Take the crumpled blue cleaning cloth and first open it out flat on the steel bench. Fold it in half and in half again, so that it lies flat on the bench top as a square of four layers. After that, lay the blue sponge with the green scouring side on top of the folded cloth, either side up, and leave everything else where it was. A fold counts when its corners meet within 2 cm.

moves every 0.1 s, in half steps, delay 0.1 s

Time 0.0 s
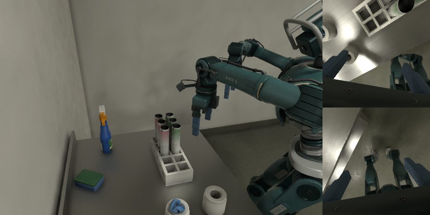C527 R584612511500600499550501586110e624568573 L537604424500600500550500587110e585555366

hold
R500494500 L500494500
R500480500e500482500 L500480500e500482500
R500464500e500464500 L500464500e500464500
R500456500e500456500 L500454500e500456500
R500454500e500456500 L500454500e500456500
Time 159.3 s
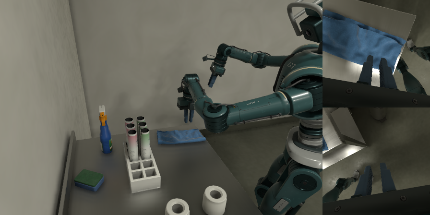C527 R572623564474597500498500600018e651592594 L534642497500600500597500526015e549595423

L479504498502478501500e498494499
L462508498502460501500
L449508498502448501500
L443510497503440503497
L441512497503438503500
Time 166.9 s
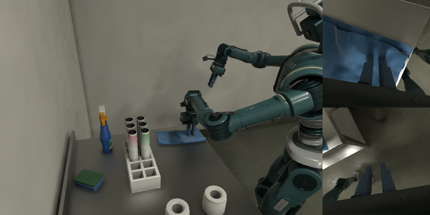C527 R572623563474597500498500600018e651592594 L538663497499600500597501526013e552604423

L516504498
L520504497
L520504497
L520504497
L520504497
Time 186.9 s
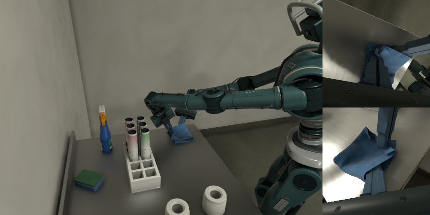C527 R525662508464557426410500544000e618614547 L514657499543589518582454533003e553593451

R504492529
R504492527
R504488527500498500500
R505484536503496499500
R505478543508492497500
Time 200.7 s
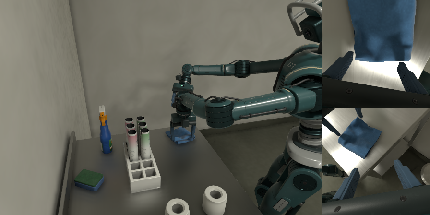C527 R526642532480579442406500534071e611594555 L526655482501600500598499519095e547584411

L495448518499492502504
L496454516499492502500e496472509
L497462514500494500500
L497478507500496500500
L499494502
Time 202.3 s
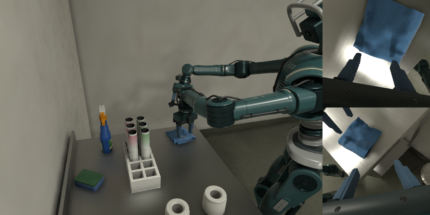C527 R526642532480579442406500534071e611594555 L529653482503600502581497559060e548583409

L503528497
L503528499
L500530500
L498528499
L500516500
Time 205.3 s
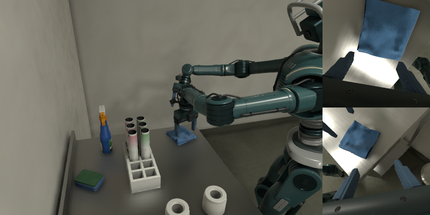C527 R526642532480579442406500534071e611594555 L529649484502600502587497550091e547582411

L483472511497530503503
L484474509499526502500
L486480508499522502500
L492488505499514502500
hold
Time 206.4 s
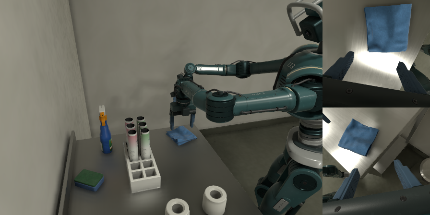C527 R529641534476581446409500542071e617597564 L525641480499600500597501526088e547578408

R554480538507536494500 L503486398e531484409
R555478536507538494500 L503486398501500498494
R556476537507538494500e560488555 L503486398
R554476538507536492500 L500488399498500499497
R551478535506534490500 L486492402
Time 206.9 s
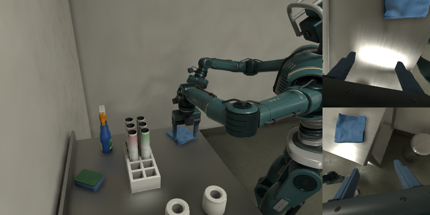C527 R544635545463586464429500571071e636599583 L526637453500600501596500526082e557575384

R550482532505534487500 L470494405
R550482532504536484500 L452498413
R550480532504536484500 L437504424
R550480530506534485500 L424510436
R549482530507534483500 L415514448
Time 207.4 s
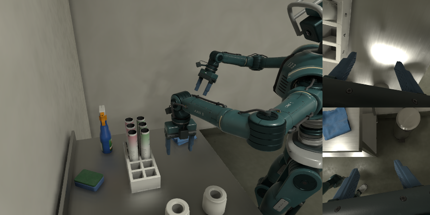C527 R558629554464591482458502591071e646594591 L516636428500600500597500526079e566575372

R547482529504534484500 L412514457
R546482526505530487500 L414512462
R539486521504524489500 L430510471
R526490516504518491500 L450508479e478498530
R513494510502510494500 L474504490
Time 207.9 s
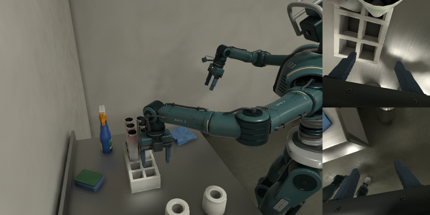C527 R571624562472596496486500599071e651590594 L494639416501600501596499526079e560577380

L490500498
hold
hold
L500516500
L500530500
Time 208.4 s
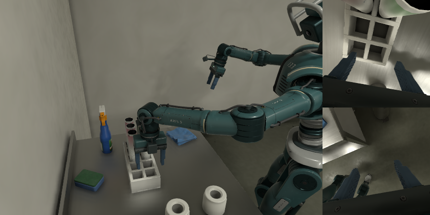C527 R572623563474597498491499600071e652589595 L491640414500600500597500526079e558576382

L500536500
L500534500
L502534501
L500534500
L500532500
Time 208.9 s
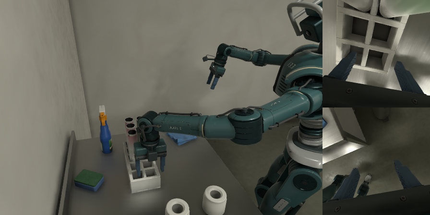C527 R572623563474597498491499600071e652589595 L491649415500600500596500526079e558579383

L500528500
L500518500
hold
hold
L500500500500500500471
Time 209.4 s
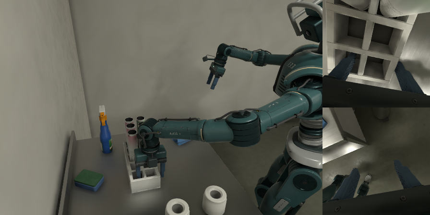C527 R572623563474597498491499600071e652589595 L491655415500600500596500526079e557582384

hold
hold
hold
hold
hold
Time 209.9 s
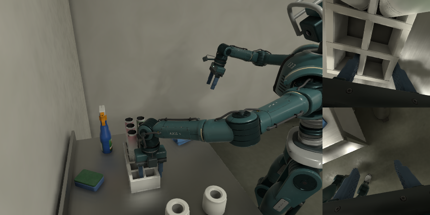C527 R572623563474597498491499600071e652589595 L491655415500600500596500526061e557582384

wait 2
L514500503
L528500506
L533500509
L533500509
L532500510
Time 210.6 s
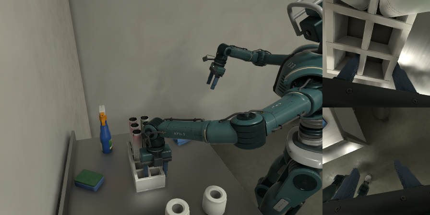C527 R572623563474597498491499600071e652589595 L496655416500600500596500527061e559581381

L532500510
L532500510
L531500508
L531500508
L533500509
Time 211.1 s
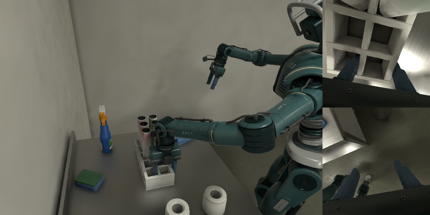C527 R572623563474597498491499600071e652589595 L505655418500600500596500527061e563580376

L532500510
L531500510
L531500510
L533500509
L533500509
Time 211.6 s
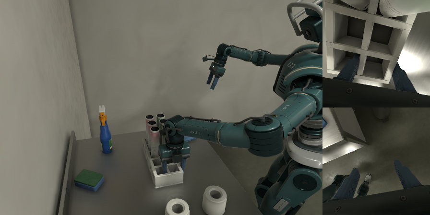C527 R572623563474597498491499600071e652589595 L513655421500600500596500527061e566579372

L531500508
L529500507
L527500508500502500517
L518500505
hold
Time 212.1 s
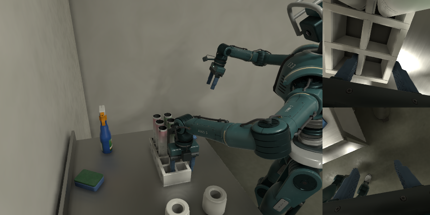C527 R572623563474597498491499600071e652589595 L521655423500600500596500527071e569579369

hold
hold
hold
L500474500
L500448500
L498438499
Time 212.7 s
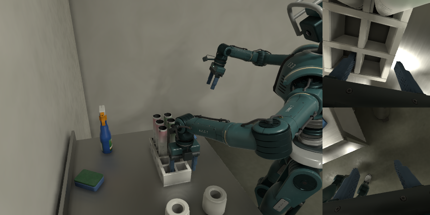C527 R572623563474597498491499600071e652589595 L522653423500600500596500526078e570578368

L495436496502498501500
L481438488506492502500
L464440482509484504500
L444440472514476508500
L428442466519470512500
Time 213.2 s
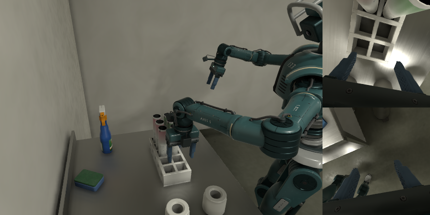C527 R572623563474597498491499600071e652589595 L518636420498600504595501532078e573576366

L418442462521468512500
L416446463521466512500
L412452472521466512500
Re500502500 L407458479521466517505e481490516
L410468484520468521500
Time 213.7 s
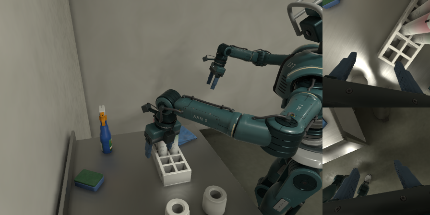C527 R572623563474597498491499600071e652589595 L496620411483596521580501560078e572574366

L414476490516468525507
L413484496515468527500
L409486501515470527504
L407490502515470527500
L408492505517468528503
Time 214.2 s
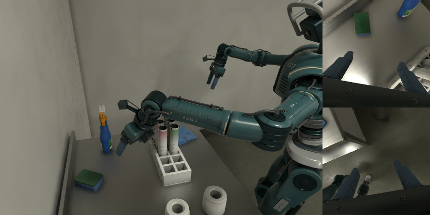C527 R572623563474597498491499600071e651589595 L471613408456585528558504581092e567574371

L410490506517468528500
L414490505516472525500
L430492503511478521500e474502535
L450496502507482516500e478500528
L473498503505490508500e490500515
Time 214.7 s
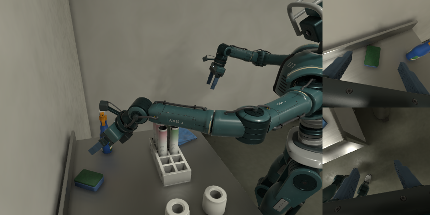C527 R572623563474597498491499600071e652589595 L448611409431569524533501594095e559575381

Re501494503 L490500503503498503503
L500498500499500502500
L502500501
hold
hold
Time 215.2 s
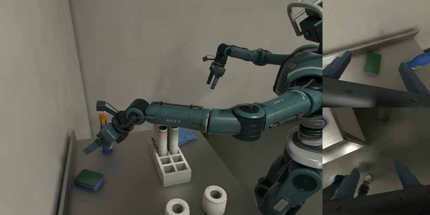C527 R572623563474597498491499600071e652588595 L444610409428565522529500596098e558575383

hold
R501504498 L500504500
R500512500e500514500 L500514500e500514500
R500526500e500528500 L500526500e500528500
R500538500e500538500 L500538500e500538500
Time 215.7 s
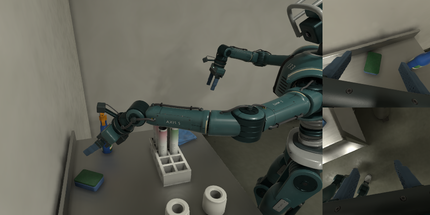C527 R572625563474597498491499600071e652590595 L444613409428565522529500596098e558576383

R500548500e502544501 L500548500e500544500
R500554500e502548501 L500554500e500548500
R500550500e502548501 L500550500e500548500
R500546500e500546500 L500546500e500546500
R500546500e500546500 L500546500e500544500
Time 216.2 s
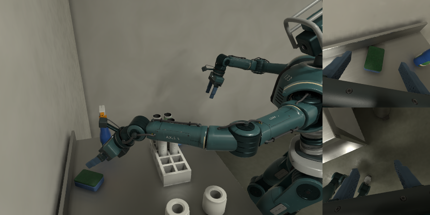C527 R572639563474597498491499600071e652602595 L444626409428565522529500596098e558589383

R500544500e500544500 L500544500e500544500
R500542500e500544500 L500542500e500544500
R500542500e500544500 L500544500e500544500
R500544500e500544500 L500542500e500544500
R500540500e500542500 L500540500e500542500
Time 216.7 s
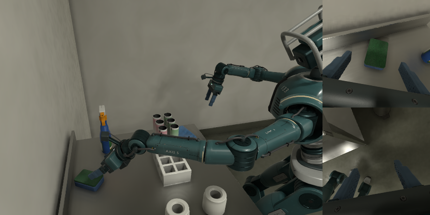C527 R572651563474597498491499600071e652614595 L444639409428565522529500596098e558601383

R500532500e498536499 L500532500e500538500
R500518500e499524502 L500518500e500526500
R500506500
L500500500
hold
